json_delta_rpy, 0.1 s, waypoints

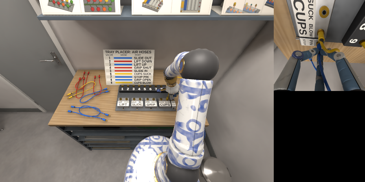R 512 -121 83, 5 -33 -94, 91 -37 18, 5, tips 0 -10 146, 6 7 146, -9 7 148. Base. Head 0 50. Camera 15 152 734, 64 0 -77, 0 -100 0

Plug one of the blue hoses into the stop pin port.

{"arm": {"position": {"x": -0.6, "y": -1.7, "z": -7.6}, "rotation": {"roll": -0.1, "pitch": 0.5, "yaw": 0.2}, "grip": 0.00, "thumb": {"thumb_x": 0.0, "thumb_y": 0.1, "thumb_z": 1.0}, "index": {"index_x": -2.0, "index_y": -6.9, "index_z": -2.0}, "middle": {"middle_x": 2.0, "middle_y": -10.0, "middle_z": -2.0}}, "base": {"forward": -0.5, "left": 0.2, "turn_left": 0.0}, "head": {"pan": -0.2, "tilt": -0.1}}
